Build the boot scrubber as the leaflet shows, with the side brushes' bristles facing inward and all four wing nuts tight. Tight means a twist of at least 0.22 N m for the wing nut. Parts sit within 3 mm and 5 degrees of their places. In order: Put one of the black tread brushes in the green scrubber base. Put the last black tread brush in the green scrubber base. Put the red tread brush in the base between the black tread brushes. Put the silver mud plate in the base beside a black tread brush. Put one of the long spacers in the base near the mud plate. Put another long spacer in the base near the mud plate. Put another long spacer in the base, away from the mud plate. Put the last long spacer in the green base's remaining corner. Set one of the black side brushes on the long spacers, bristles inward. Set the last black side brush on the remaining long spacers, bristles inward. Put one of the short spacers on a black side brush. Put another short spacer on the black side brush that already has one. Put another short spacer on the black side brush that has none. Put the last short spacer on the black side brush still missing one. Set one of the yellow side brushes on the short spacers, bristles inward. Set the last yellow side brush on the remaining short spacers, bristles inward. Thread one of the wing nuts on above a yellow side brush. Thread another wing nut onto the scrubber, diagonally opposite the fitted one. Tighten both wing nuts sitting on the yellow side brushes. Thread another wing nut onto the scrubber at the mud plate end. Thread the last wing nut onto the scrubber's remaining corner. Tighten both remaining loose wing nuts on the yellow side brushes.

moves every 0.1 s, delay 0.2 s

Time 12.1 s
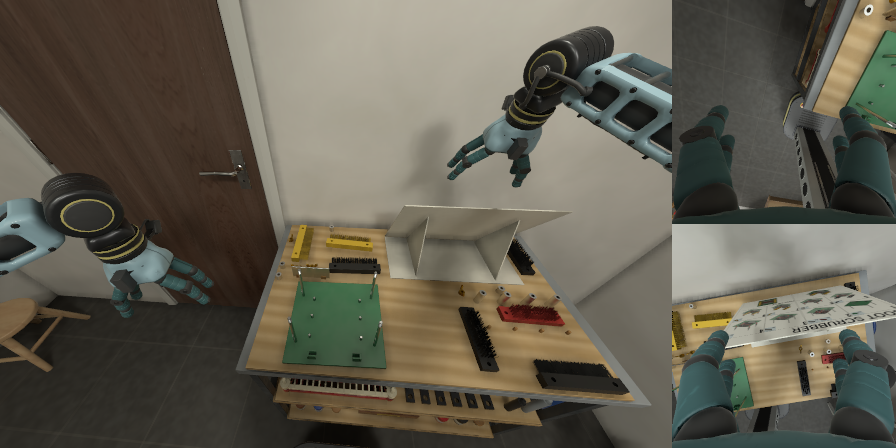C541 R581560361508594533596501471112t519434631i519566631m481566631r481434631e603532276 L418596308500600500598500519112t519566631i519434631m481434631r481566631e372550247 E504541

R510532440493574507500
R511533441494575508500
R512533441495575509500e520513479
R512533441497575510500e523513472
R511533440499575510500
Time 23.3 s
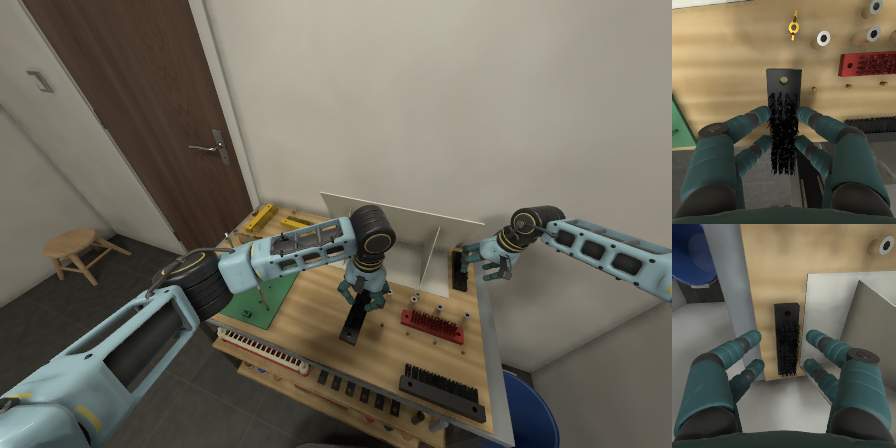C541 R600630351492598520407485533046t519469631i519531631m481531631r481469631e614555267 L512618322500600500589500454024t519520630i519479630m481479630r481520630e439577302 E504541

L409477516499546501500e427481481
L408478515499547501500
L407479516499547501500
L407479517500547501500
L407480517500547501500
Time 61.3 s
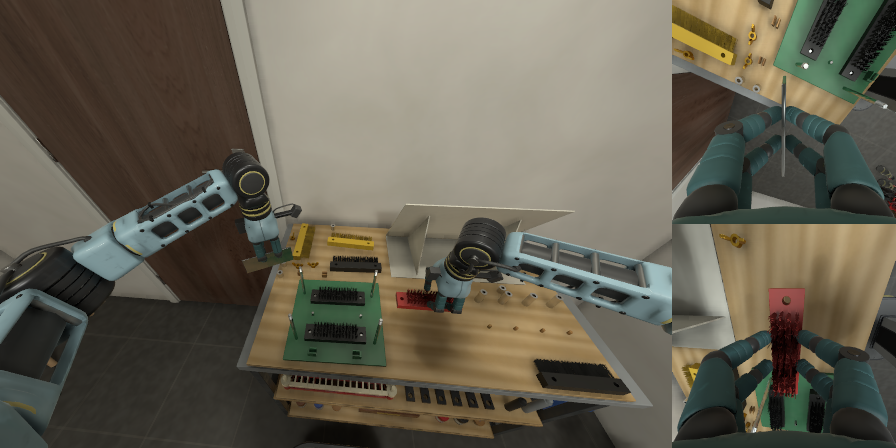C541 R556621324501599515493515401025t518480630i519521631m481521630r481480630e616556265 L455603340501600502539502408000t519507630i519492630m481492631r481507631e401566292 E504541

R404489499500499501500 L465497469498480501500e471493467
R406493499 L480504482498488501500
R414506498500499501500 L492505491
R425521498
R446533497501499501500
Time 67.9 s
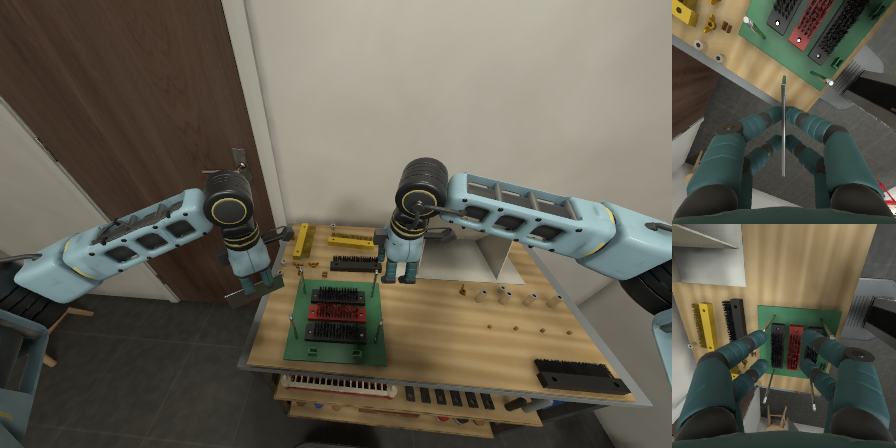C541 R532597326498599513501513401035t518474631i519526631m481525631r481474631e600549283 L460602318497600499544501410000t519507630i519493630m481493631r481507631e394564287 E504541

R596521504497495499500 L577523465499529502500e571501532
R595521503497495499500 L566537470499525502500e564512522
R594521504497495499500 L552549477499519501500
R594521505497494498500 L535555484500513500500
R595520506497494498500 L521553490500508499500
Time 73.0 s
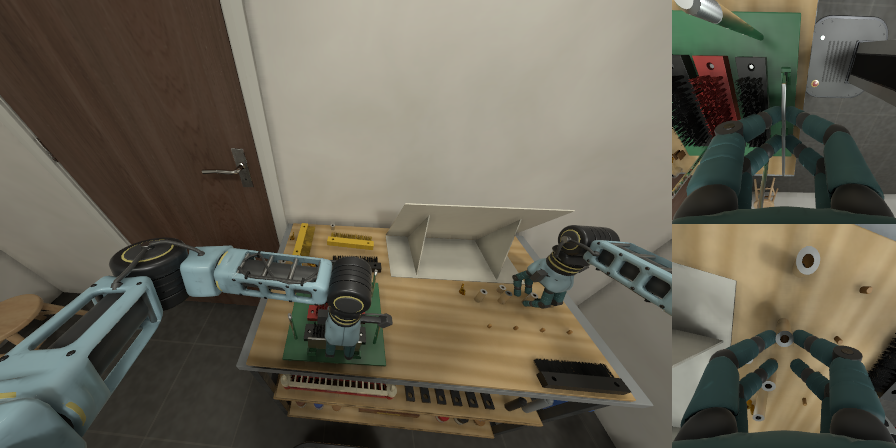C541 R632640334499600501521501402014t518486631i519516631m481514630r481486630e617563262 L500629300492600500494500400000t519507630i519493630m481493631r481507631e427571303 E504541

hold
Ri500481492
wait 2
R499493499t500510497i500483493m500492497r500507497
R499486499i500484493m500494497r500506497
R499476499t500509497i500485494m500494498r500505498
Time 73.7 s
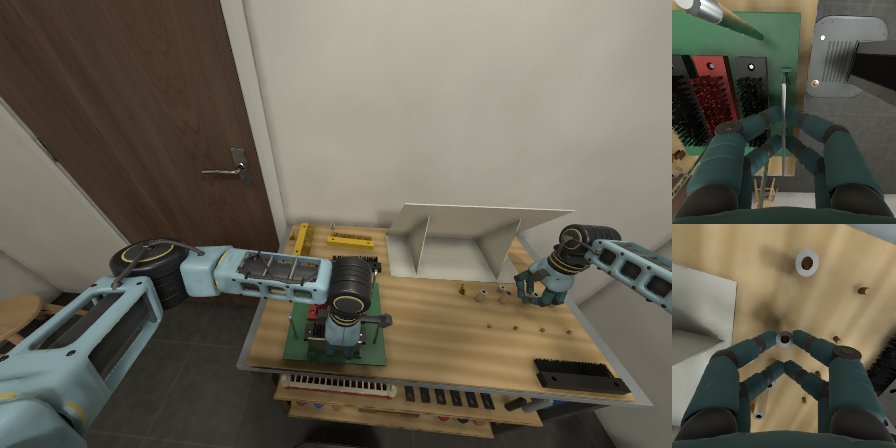C541 R633639334499600501521501402011t518487630i519515631m481506627r481494627e617563262 L500629300492600500494500400000t519507630i519493630m481493631r481507631e427571303 E504541

R499471499m500495498
R499472499i500486494r500504498
R498479499t500508497i500486495m500496498
R499486499
Rr500504498
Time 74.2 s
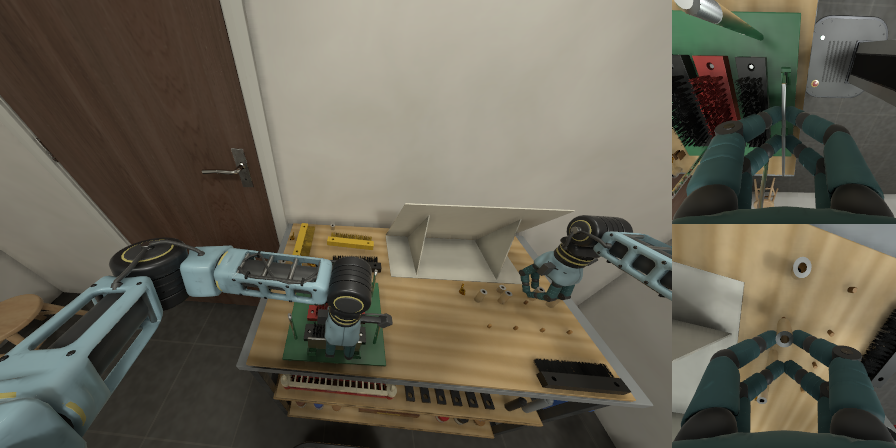C541 R633632335499600501521501402011t518487631i519515631m481506628r481494628e618560260 L500629300492600500494500400000t519507630i519493630m481493631r481507631e427571303 E504541

hold
Lt500486493
hold
R498499499
hold
L498501499501501501500
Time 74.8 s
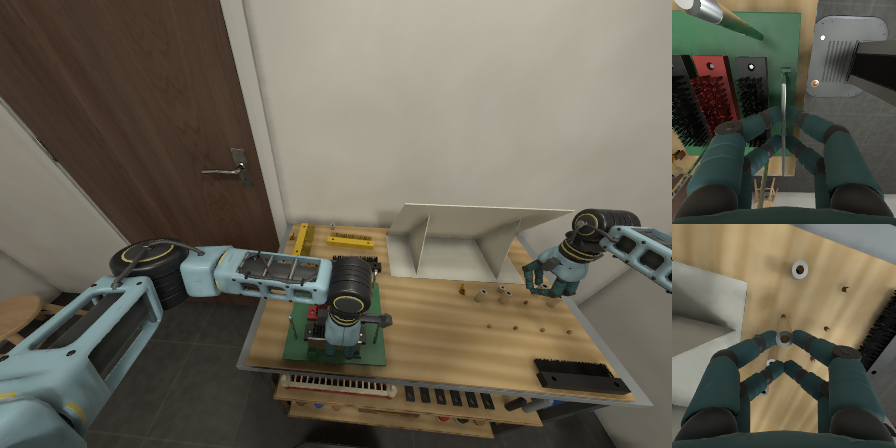C541 R633628335499600501521501402011t518487631i519515631m481506628r481493628e618559260 L500629300492600500494500400000t519507630i519493630m481493631r481507631e427571303 E504541

L496502498502501502500
L496503497
L497504497
L498505498
L499506498
L499507499
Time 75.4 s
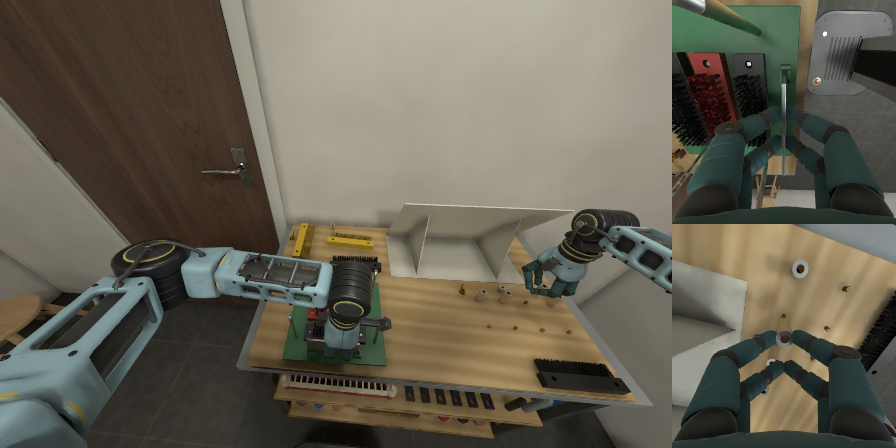C541 R632629335499600501521501402011t518487631i519515631m481506628r481493628e618559260 L499631300490600502493501400000t519507630i519493630m481493631r481507631e428571303 E504541

L501505498
L503503498
L504501498500500498500
L501502499500500495500
L497503499500500492500
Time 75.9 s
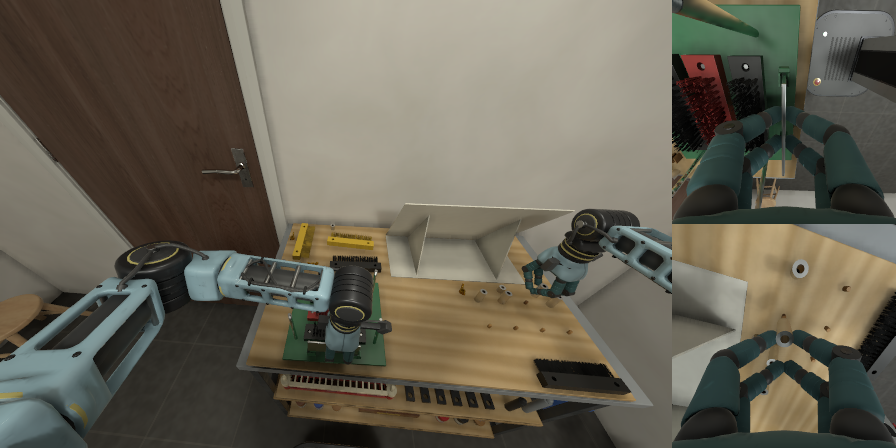C541 R632628335499600501521501402011t518487631i519515631m481506628r481493628e618559260 L500633299490600502493501400000t519507630i519493630m481493631r481507631e428572302 E504541

L495504499500500492500
L495505499
L497506499
L498507499
L499506499
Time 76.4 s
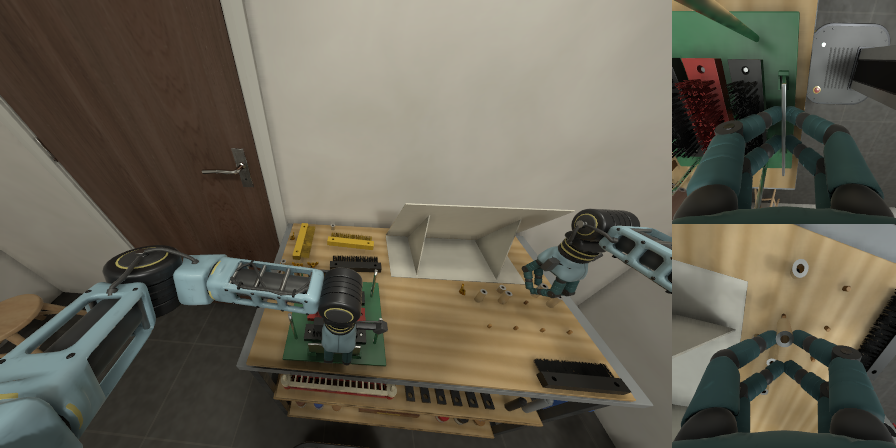C541 R633628335499600501521501402011t518487631i519515631m481506628r481493628e618559260 L499635299498600502493502400000t519507630i519493630m481493631r481507631e424574301 E504541

L499504499
L499502499
hold
hold
hold
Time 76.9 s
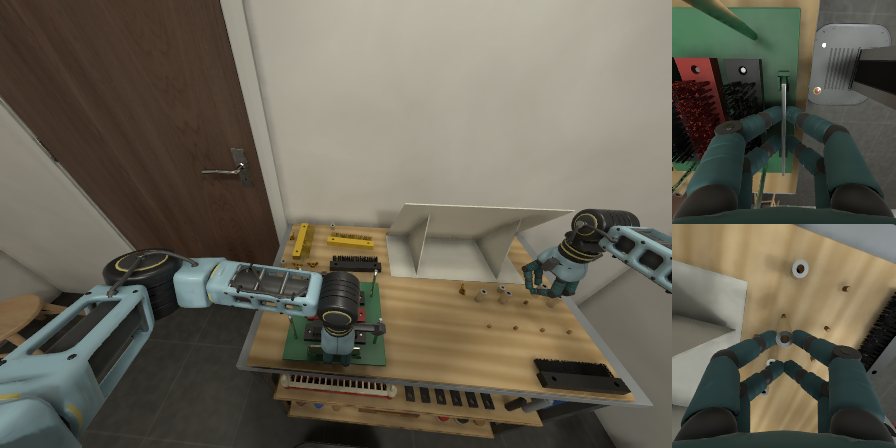C541 R632629335499600501521501402011t518487631i519515631m481506628r481493628e618559260 L499637299499600502493502400000t519507630i519493630m481493631r481507631e423575301 E504541

R488496495500496500500 Lt500489495i500520489m500522488r500478488
R474493491500492500500 Lt500496499i500507497m500508497r500492497
R452486485500484500500 Lt500501500i500499500m500499500r500501500
R433481479500478500500 Lt500503500i500497500m500497500r500503500
R419477474500473500500 Lt500505499i500495499m500495499r500505499
R412475471500471500500 L499497499t500508500i500493500m500492499r500509499
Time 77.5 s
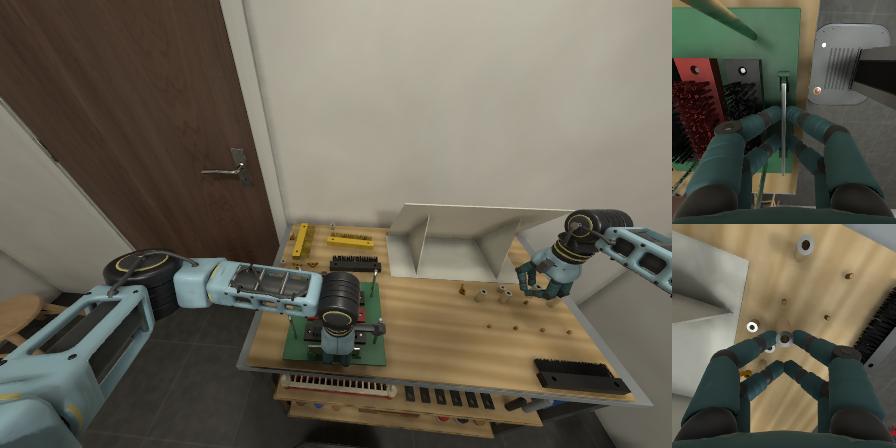C541 R624626332499600501530501405011t518487631i519515631m481506628r481493628e620558257 L499637299499600502493502400001t519508631i519491631m481491632r481508632e423575301 E504541

R410475469499470501500e503492493 L499490499t500506501m500494500r500507500e501492502
R409475469499469501500 L498480499i500497501r500504500
R409475468499469501500 L494461500500499500500
R408476468499469501500 L487444501500496500500
R408477468499469501500 L472435502500490500500
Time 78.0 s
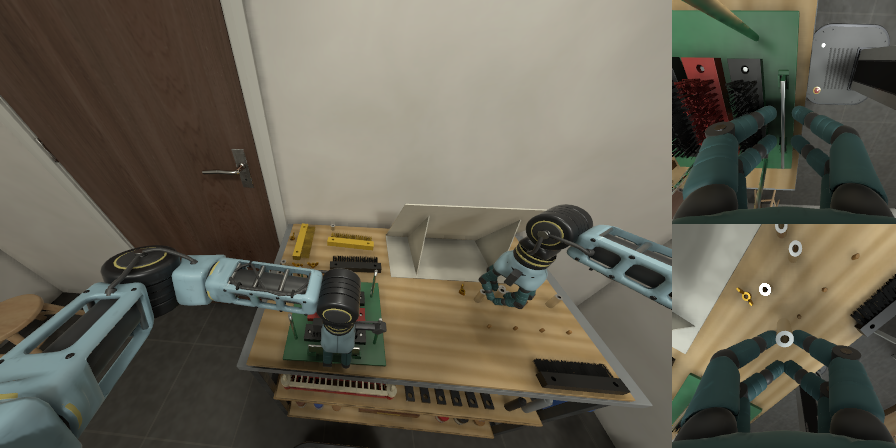C541 R591618322500600501563501423011t518487631i519515631m481506628r481493628e622556251 L499634299499600502493502400015t519516631i519484631m481484631r481516631e424574301 E504541

R408477469499469501500 L455435503500484500500
R408477468499469501500t500507498i500486494e478494544 L436446505500478500500i500499500
R408475468499469501500 L421458507499473500500e430476466
R408476468499469500500 L412471510499470500500
R410478469499470500500 L406478513499468501500
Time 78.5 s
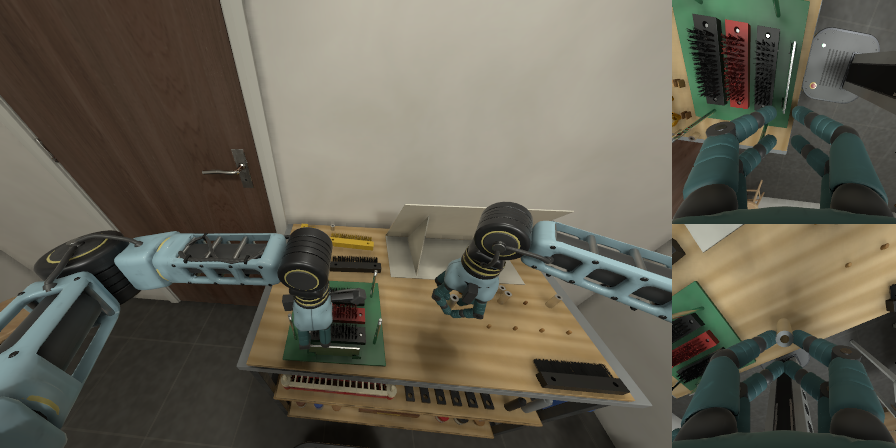C541 R557609311499600501589501454012t518487631i519515631m481506628r481493628e618555261 L485612301500600502510502401016t519516631i519484631m481484631r481516631e412565300 E504541

R419482471499473500500t500507497i500488495m500498499r500502499 L404481514499467501500
R431487475499477501500i500489495 L403482513499467501500
R452496482499484501500i500489496 L403482509499466501500
R472503489499490501500i500488495m500497499r500503499 L404482504499467501500
Rt500508497i500487495m500496498 L413483502500469501500
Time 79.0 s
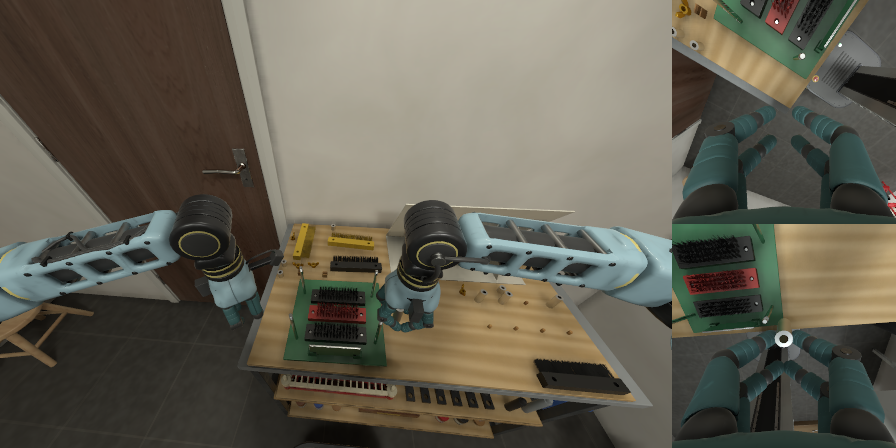C541 R527602300500600500599500488012t518486631i519514630m481506628r481493628e603551281 L451603306500600501549501413016t519516631i519484631m481484631r481516631e384558277 E504541

R496504497500498501500r500504498 L426485501500473501500
L444489502500480501500
L460492502500486501500
L476495501500492501500
hold
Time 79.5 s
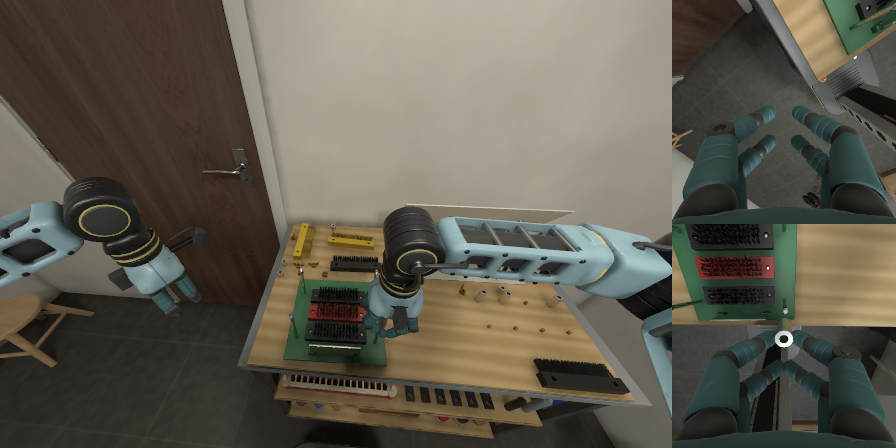C541 R522603299499600499600501494012t518486631i519514630m481506628r481493628e597552286 L422598308500600500577500436016t519516631i519484631m481484631r481516631e373552251 E504541

hold
L499499499500499500500
hold
hold
hold
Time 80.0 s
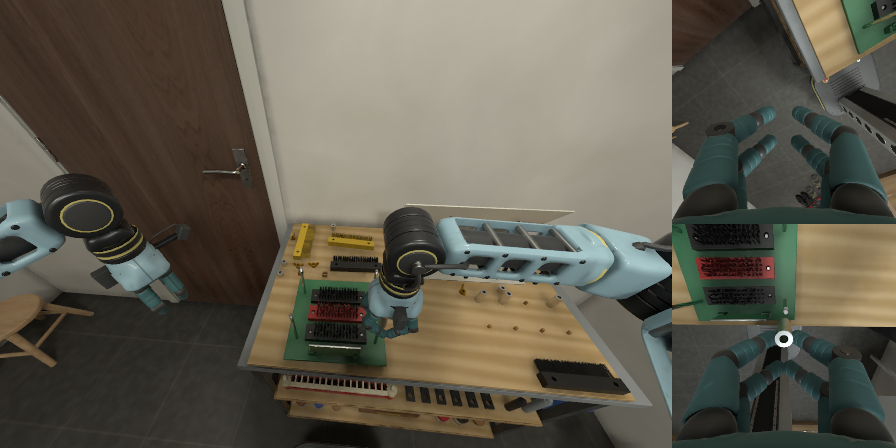C541 R522603298499600499600501494012t518486631i519514630m481506628r481493628e597552286 L417597308500600500580500440016t519516631i519484631m481484631r481516631e372551247 E504541

hold
L501499499
R503500499 L502499499
hold
L502499499
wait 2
L501499499
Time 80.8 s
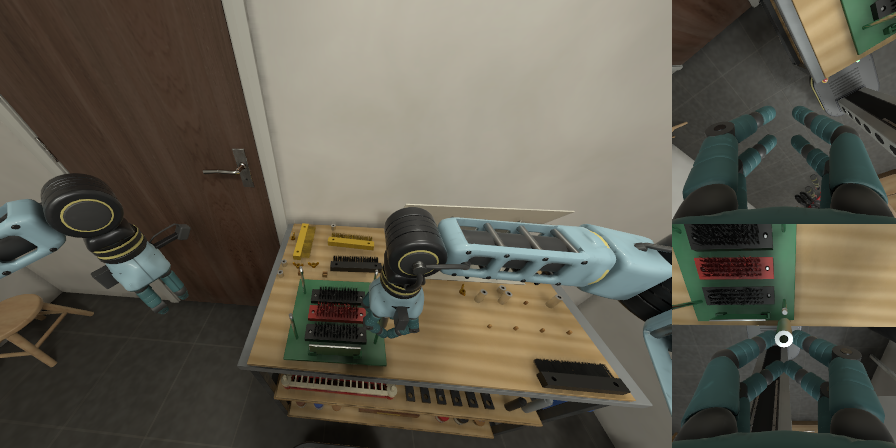C541 R522603298499600499600501494012t518486631i519514630m481506628r481493628e598552285 L417597309500600500580500440016t519516631i519484631m481484631r481516631e372551247 E504541

R501499501
R502499503
R502499505
R502499506
R502499507
R502500507500500501500
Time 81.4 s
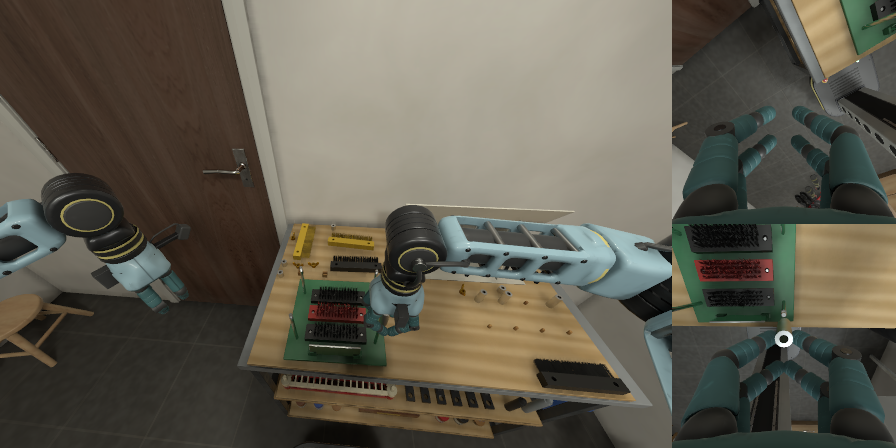C541 R522603300499600499600501494012t518486631i519514630m481506628r481493628e598552285 L417597309500600500580500440016t519516631i519484631m481484631r481516631e372551247 E504541

R502502505
R502504503
R501506500
R501507499
R501508498
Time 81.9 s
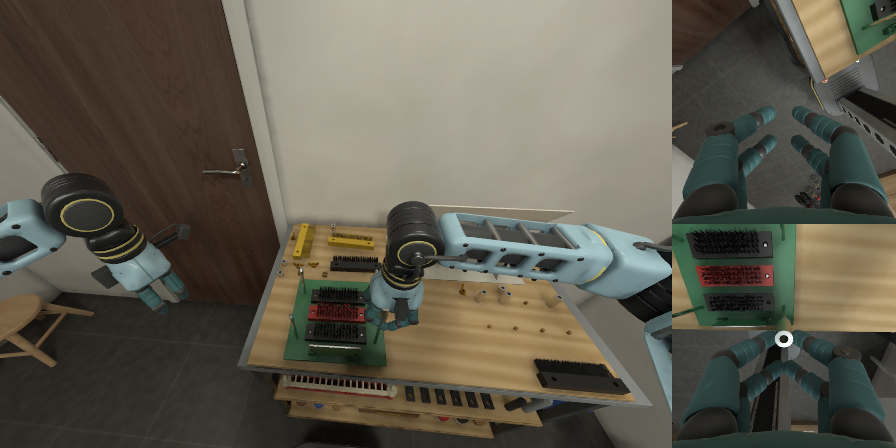C541 R523604302498600499600502494012t518486631i519514630m481506628r481493628e598553285 L417597309500600500580500440016t519516631i519484631m481484631r481516631e372551247 E504541

R501508499
R501506499
R500504499
hold
hold
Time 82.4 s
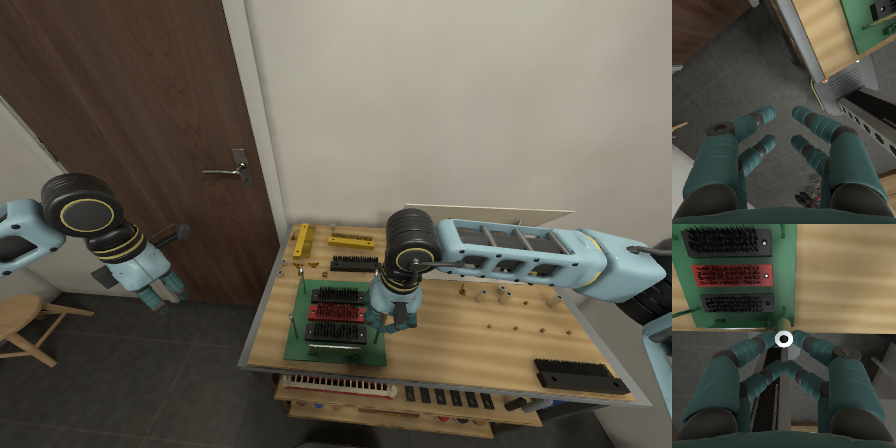C541 R523607302498600499600502494012t518486631i519514630m481506628r481493628e598554285 L417597309500600500580500440016t519516631i519484631m481484631r481516631e372551247 E504541

hold
R501501499
R501507499
R501516499
R501528499
R501539500
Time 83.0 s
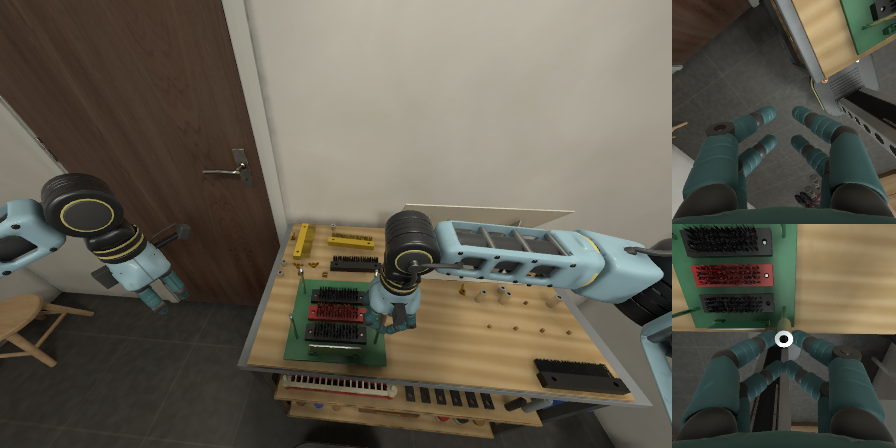C541 R523608302498600499600502494012t518486631i519514630m481506628r481493628e598555285 L417597309500600500580500440016t519516631i519484631m481484631r481516631e372551247 E504541

R501546500
R501550500
R502550500
R502547500e497517499
R502536500
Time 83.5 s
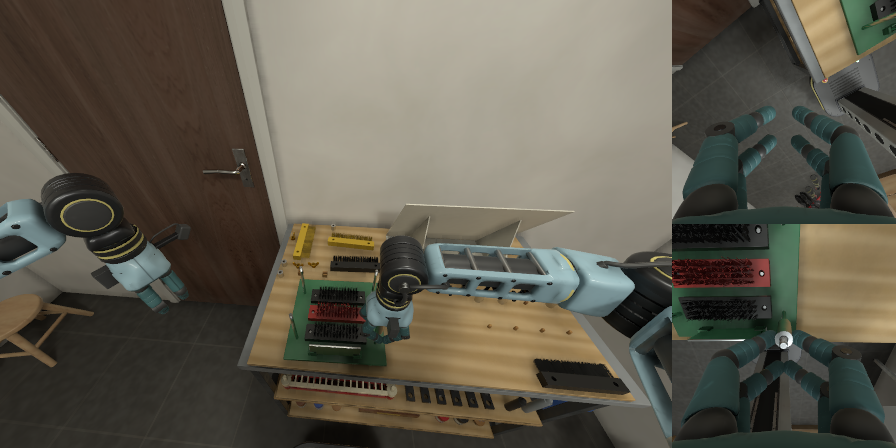C541 R523622302499600498600501494011t518486631i519514630m481506628r481493628e597561285 L417597309500600500580500440016t519516631i519484631m481484631r481516631e372551248 E504541

R501524500
R501513499
hold
hold
hold
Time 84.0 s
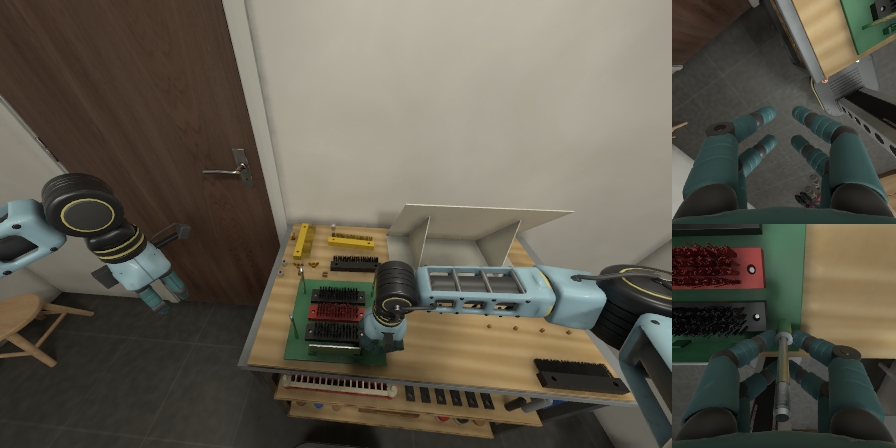C541 R523635302498600499600501494011t518486631i519514630m481506628r481493628e596566285 L417597309500600500580500440016t519516631i519484631m481484631r481516631e372552248 E504541

hold
Rt500504499i500494498m500498499r500502499
Rt499500500i500501500m500499500r500499500
Rt500498500i500502500m500502500r500498500
R501500499t500496500i500504500m500504500r500496500
Rt501494500i500507500m500510501r500492501
Rt501494500m500511502r500490502
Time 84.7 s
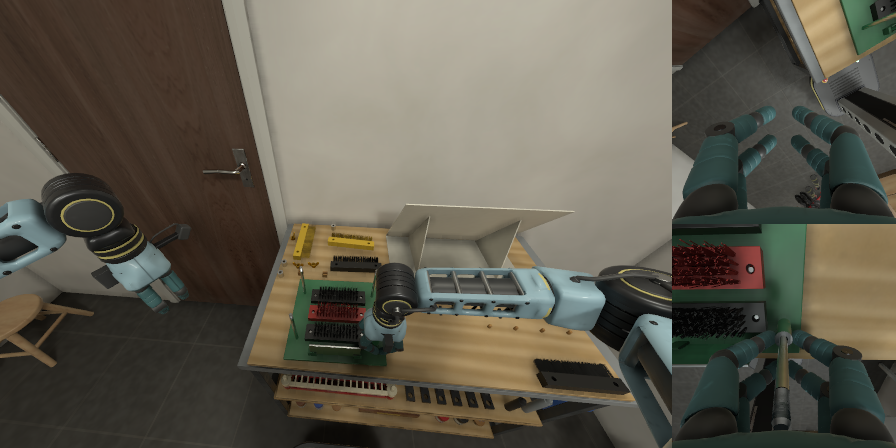C541 R523636302498600499600502494015t518485631i519515631m481507628r481492628e597566285 L417597309500600500580500440016t519516631i519484631m481484631r481516631e372552248 E504541

Rt500496500i500504501m500510503r500491503
Rt500499500i500501500m500507502r500493502
hold
Rr500497501
Rm500502500
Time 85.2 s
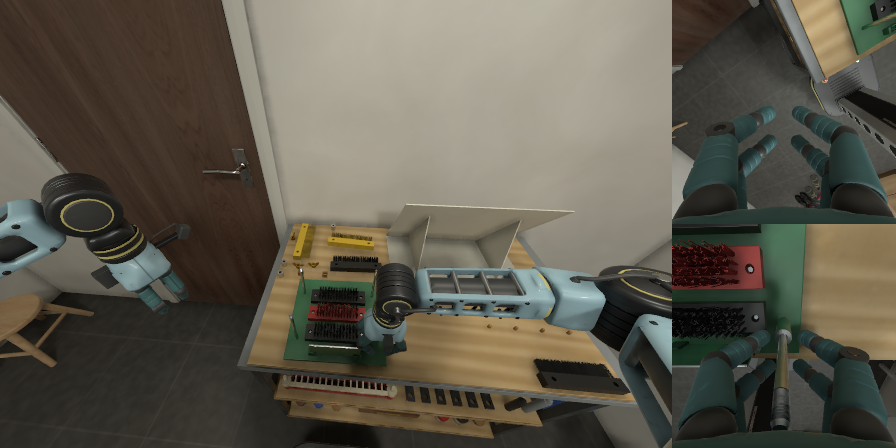C541 R523636302498600499600502494027t518478631i519522631m481519630r481482630e597566285 L417597309500600500580500440016t519516631i519484631m481484631r481516631e372551247 E504541

R500499499
R500495499
R501487499
R501473499
R501457499
R503443498
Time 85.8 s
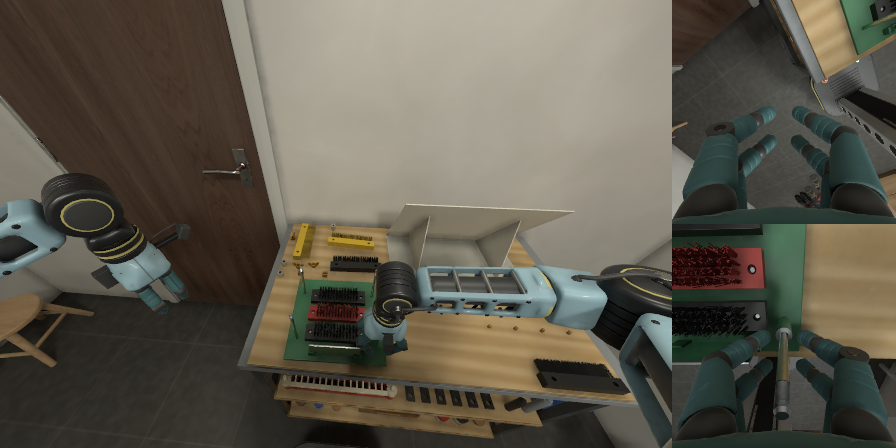C541 R523634302498600499600502494026t518479631i519521631m481522631r481479631e597566285 L417597309500600500580500440016t519516631i519484631m481484631r481516631e372551247 E504541

R506434498500502500500
R517434497500506499500
R532439496499512499500
R552450494499520499500
R569465492499526500500
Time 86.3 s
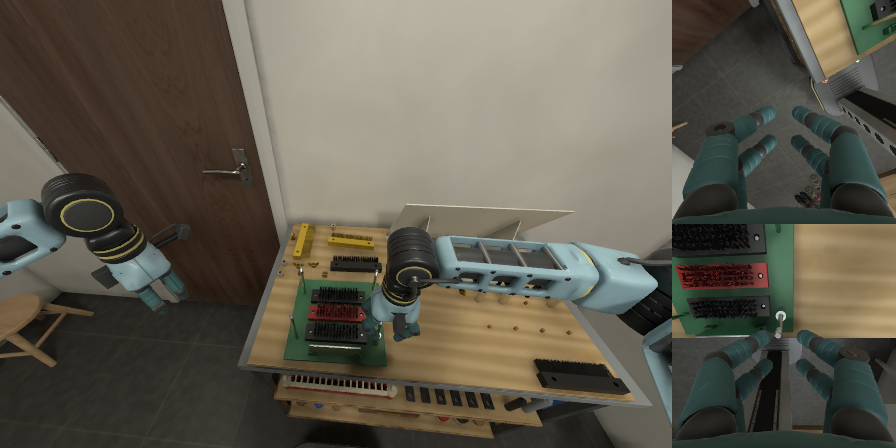C541 R525612302498600500600502491026t518479631i519521631m481522631r481479631e600557284 L417597309500600500580500440016t519516631i519484631m481484631r481516631e372551247 E504541

R580478490499531500500
R586487489499533499500
R588490489499534499500
R588491489499535499500
R587491489500535499500
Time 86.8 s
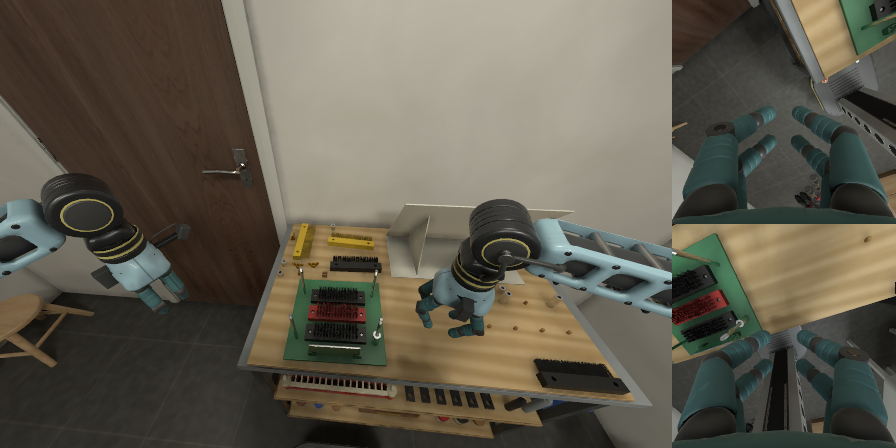C541 R551601300497600500590502457026t518479631i519521631m481522631r481479631e617552265 L417597309500600500580500440016t519516631i519484631m481484631r481516631e372551247 E504541

R585491490500534498500
R576491491499530498500
R560493493499524498500
R541495495499516499500
R524497497500509499500
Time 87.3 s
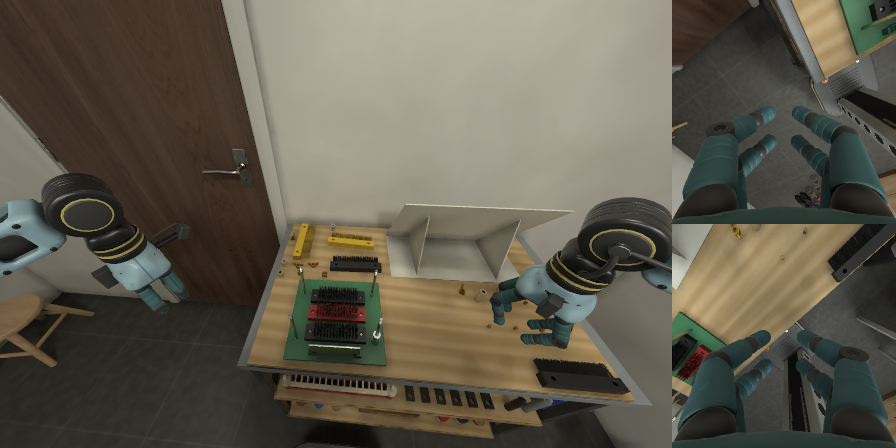C541 R582597297498600501564502423026t518479631i519521631m481522631r481479631e626552236 L417597309500600500580500440016t519516631i519484631m481484631r481516631e372552248 E504541

hold
R504499498500502499500
hold
hold
R500500499
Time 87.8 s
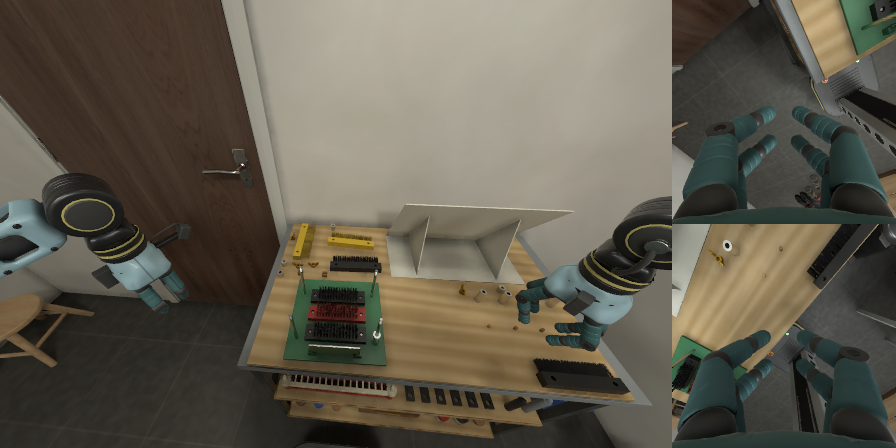C541 R590596296498600501556501417026t518479631i519521631m481522631r481479631e626552229 L417597309500600500580500440016t519516631i519484631m481484631r481516631e372552248 E504541

hold
hold
hold
R499500500
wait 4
B500497499
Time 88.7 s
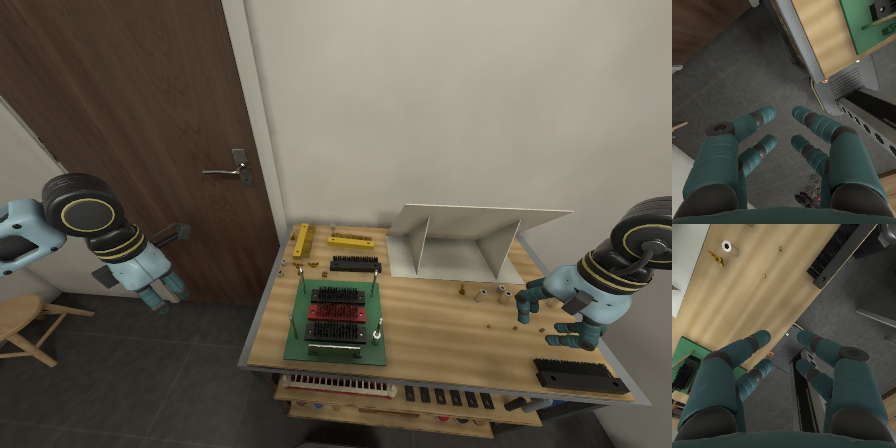C541 R590596296499600500555501417026t518479631i519521631m481522631r481479631e626552229 L417597309500600500580500440016t519516631i519484631m481484631r481516631e372552248 E504541

B501490495
B503479489
B505467483
B506456478
B507448474
B507441471
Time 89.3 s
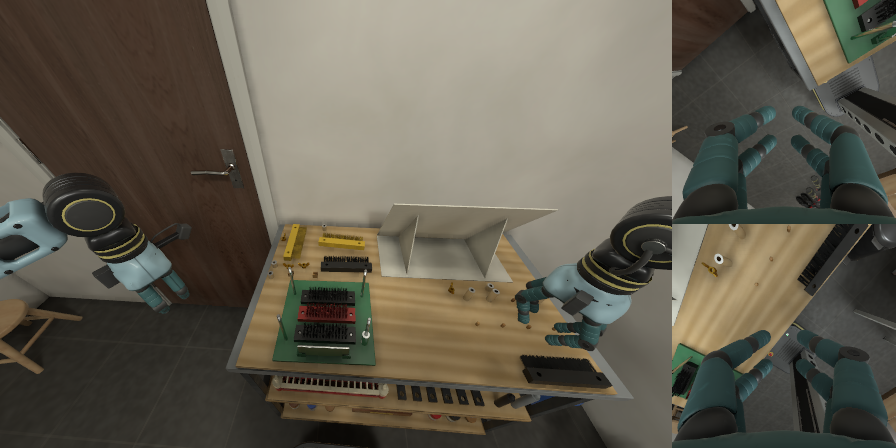C541 R591596297499600500555501417026t518479631i519521631m481522631r481479631e628552229 L418597309501600500580500440016t519516631i519484631m481484631r481516631e374552248 E504541

B508436469
R500499498 B508434467
B508434467
B507435468
B507439470
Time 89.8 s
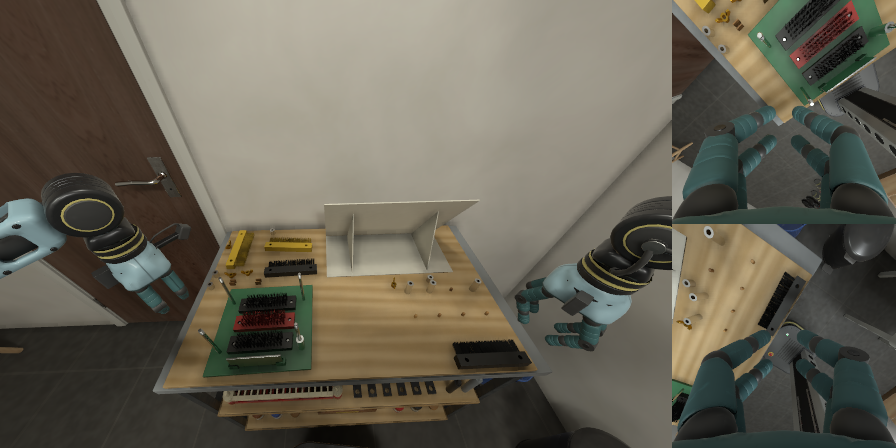C541 R590596296499600500555501417026t518479631i519521631m481522631r481479631e627552229 L417597309500600500580500440016t519516631i519484631m481484631r481516631e372552248 E504541

B507446473
B506454477
B505463481
B503474487
B502486493
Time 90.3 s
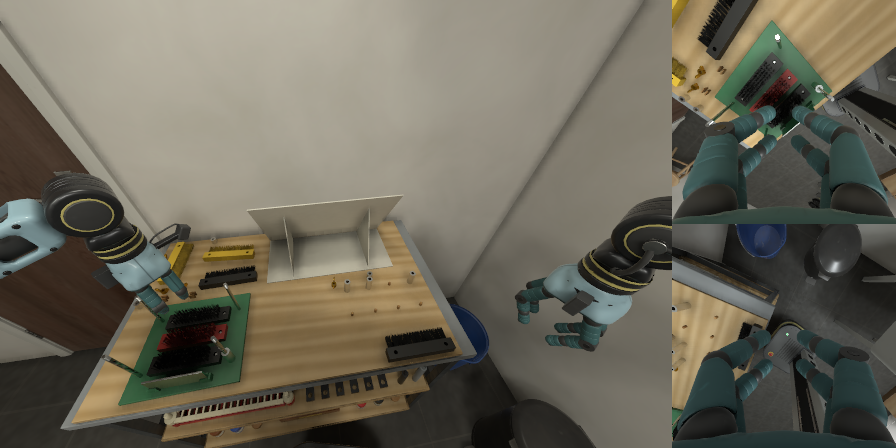C541 R590597296498600500555501417026t518479631i519521631m481522631r481479631e625552229 L417596309500600500580500440016t519516631i519484631m481484631r481516631e371551248 E504541

hold
hold
hold
hold
hold
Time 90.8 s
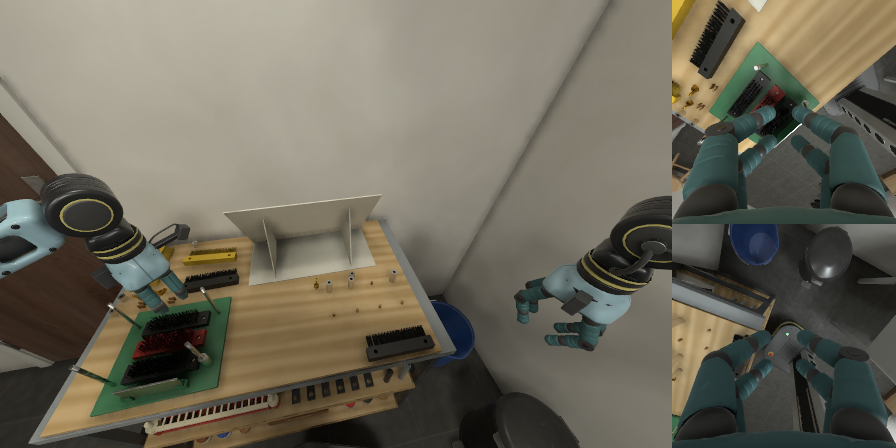C541 R590596296499600500555501417026t518479631i519521631m481522631r481479631e626552229 L417597309500600500580500440016t519516631i519484631m481484631r481516631e372551248 E504541

hold
hold
hold
E502501
E518513
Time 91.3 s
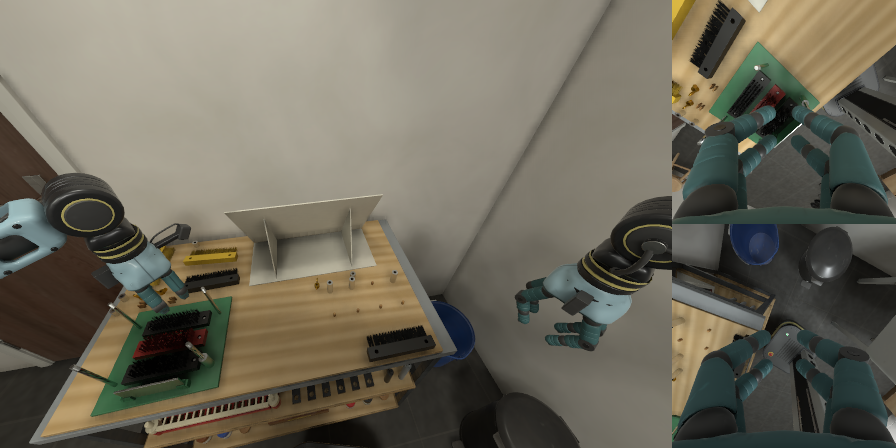C541 R590596296499600500555501417026t518479631i519521631m481522631r481479631e626552229 L417597309500600500580500440016t519516631i519484631m481484631r481516631e372552248 E504541

E544531
E567547
E573550
E555538
hold
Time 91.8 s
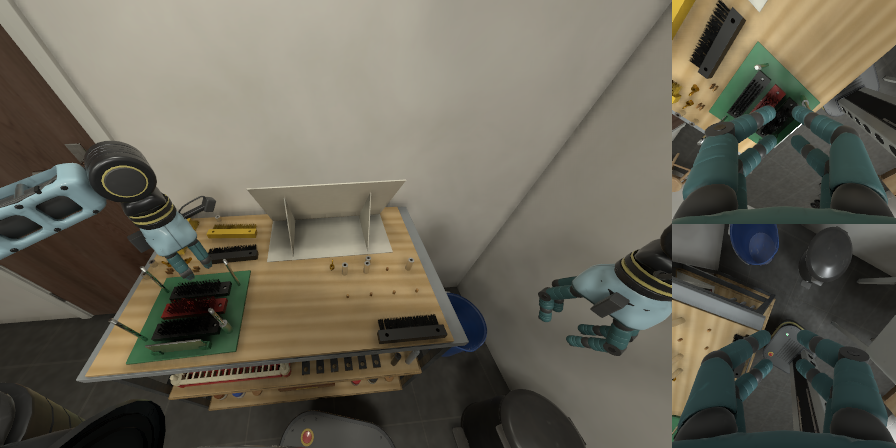C547 R598594285499600501544501410026t518479631i519521631m481522631r481479631e625550213 L429595320500600500571500430016t519516631i519484631m481484631r481516631e375550266 E512547

hold
hold
hold
hold
hold
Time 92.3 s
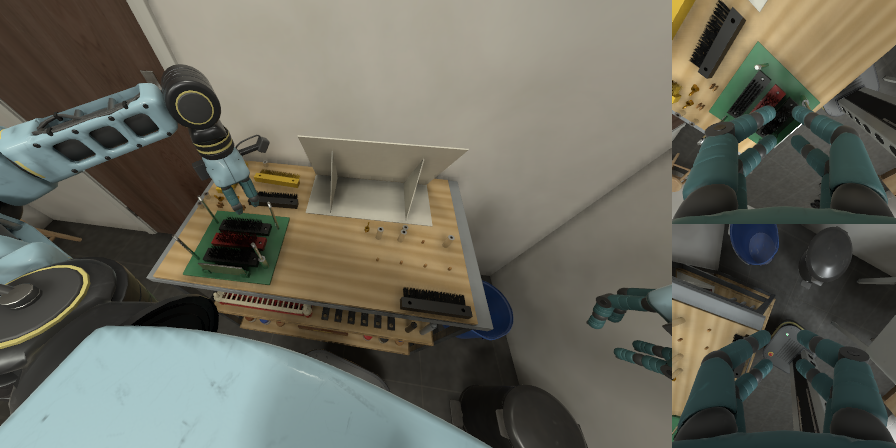C554 R607592266499600501526501403026t518479631i519521631m481522631r481479631e620547191 L447592334500600500557500418016t519516631i519484631m481484631r481516631e385547291 E523554

L510503500500501500500t500503500i500497500m500497500r500503500
L524508502500503500500t500507500i500493500m500493500r500507500
L545516504500506500500
L564523506500508500500
L578527508500510500500i500498500
L585529509501511499500
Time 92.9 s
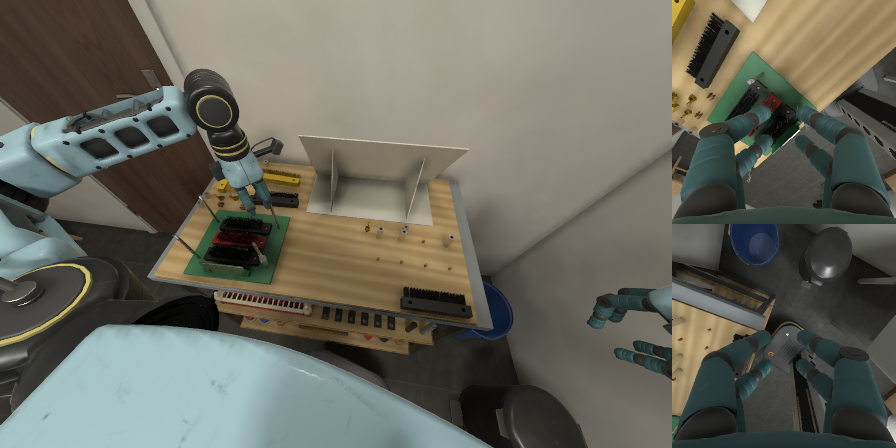C554 R607592267499600501526501403026t518479631i519521631m481522631r481479631e620548191 L455595335500600500554500416028t519522631i519478631m481478631r481522631e388549296 E523554

L588530509501512499500e570522554
L589531508501512499500e574521546
L589531507501512499500e578519538
L588532507501512499500e582517530
L588532508501512499500
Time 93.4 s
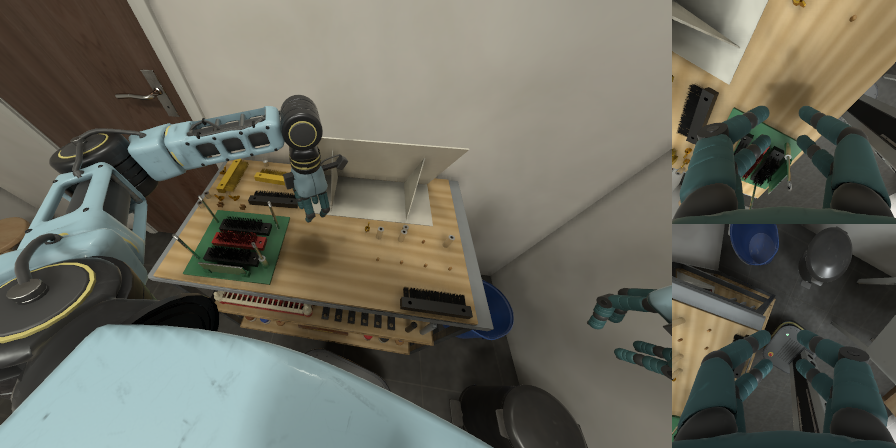C554 R607592266499600501526501403026t518479631i519521631m481522631r481479631e619547191 L487606339499600499541499409030t519523631i519477631m481477631r481523631e410557318 E523554

L585531508502511499500
L575530506502510499500
L560528505502508499500
L539524503502506498500
L521519501
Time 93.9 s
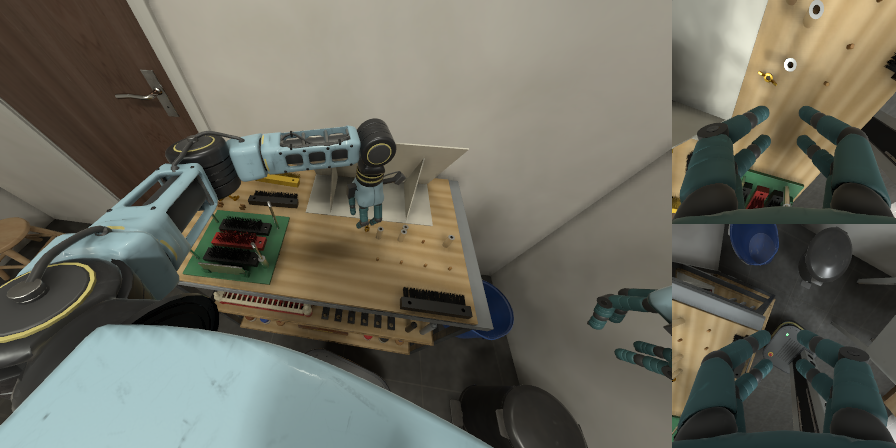C554 R607592266499600501526501403026t518479631i519521631m481522631r481479631e619547191 L519618342499600499528499404030t519523631i519477631m481477631r481523631e442563326 E523554

hold
L502506500
hold
L499501500500500500500
hold
